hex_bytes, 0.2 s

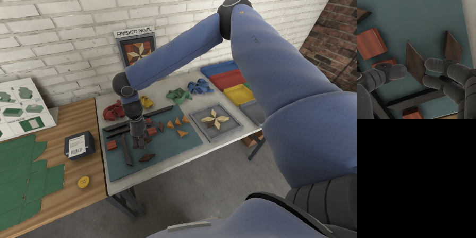R -191 677 448, 0 100 0, -1 0 -100, 26, tips 0 -27 159, 15 23 161, -15 22 161. Camera 1538, 0 74 67, 100 0 0

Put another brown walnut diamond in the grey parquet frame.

9DB6C67948027FE966EBD80080D7F3800800800800800800
